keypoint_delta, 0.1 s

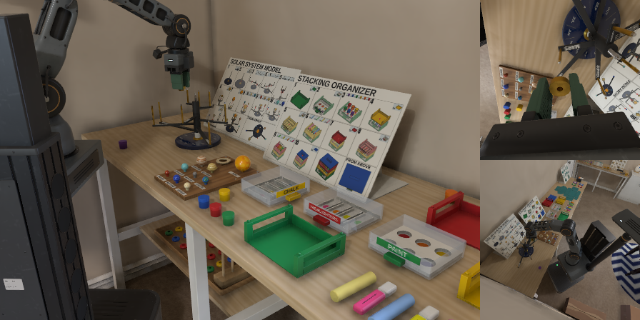R -203 289 1424, 0 100 0, 44 0 90, 28. Base. Camera 1285, -1 37 93, 100 2 0

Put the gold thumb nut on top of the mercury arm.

R511500527508500502491500499 B500500500
